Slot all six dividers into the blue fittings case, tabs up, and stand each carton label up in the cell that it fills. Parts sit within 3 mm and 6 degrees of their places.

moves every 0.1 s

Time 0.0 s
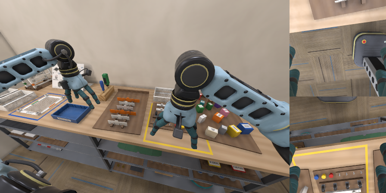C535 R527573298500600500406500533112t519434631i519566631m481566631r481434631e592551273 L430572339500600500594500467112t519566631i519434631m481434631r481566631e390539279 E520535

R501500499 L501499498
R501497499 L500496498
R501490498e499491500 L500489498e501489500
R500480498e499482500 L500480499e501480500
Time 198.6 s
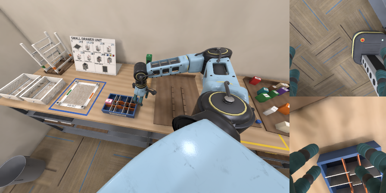C553 R501627339499600500454500411051t518467631i519533631m481533631r481466631e573557336 L370565220500600500574500567112t519566631i519434631m481434631r481566631e404532155 E459553

R567501492500509499500
R552501493499507499500
R535501495499505499500
R519501497
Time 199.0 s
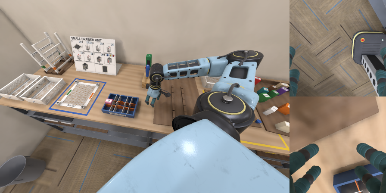C553 R517628338499600500448500415051t518467631i519533631m481533631r481466631e590554325 L370565220500600500574500567112t519566631i519434631m481434631r481566631e404532155 E459553

hold
R503500499
hold
hold
hold
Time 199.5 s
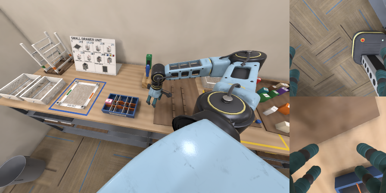C553 R519628337500600500447500415051t518467631i519533631m481533631r481466631e591553324 L370565220500600500574500567112t519566631i519434631m481434631r481566631e404532155 E459553

B498498500
B494495500
B489492500
B485489500
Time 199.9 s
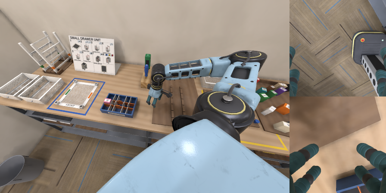C553 R519628337500600500447500415051t518467631i519533631m481533631r481466631e591553324 L371565220501600500574500567112t519566631i519434631m481434631r481566631e404532155 E459553

B481485500
B476481500
B472478500
B468475501
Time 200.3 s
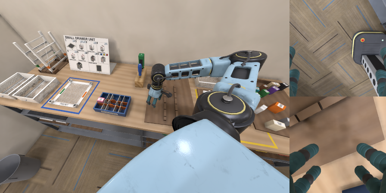C553 R519628337500600500447500415051t518467631i519533631m481533631r481466631e590553324 L370565220500600500574500567112t519566631i519434631m481434631r481566631e402533155 E459553

B464472501
B460469500
B457467500
B454464500
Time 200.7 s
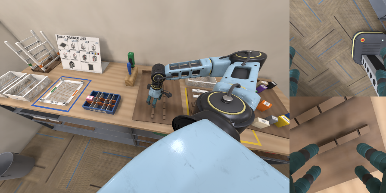C553 R519628337500600500447500415051t518467631i519533631m481533631r481466631e589553324 L370565220500600500574500567112t519566631i519434631m481434631r481566631e401533156 E459553

B452462501
B449460501
B447459500
B445457500
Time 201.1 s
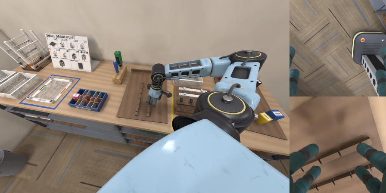C553 R519628337500600500447500415051t518467631i519533631m481533631r481466631e588553324 L370565220500600500574500567112t519566631i519434631m481434631r481566631e400532156 E459553

B444456501
B442455501
B441454500
B441454500
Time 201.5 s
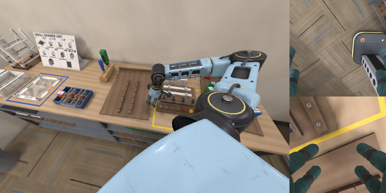C553 R519628337500600500447500415051t518467631i519533631m481533631r481466631e592553324 L370565220500600500574500567112t519566631i519434631m481434631r481566631e404532155 E459553

B442454500
B442455501
B442455501
B443456500
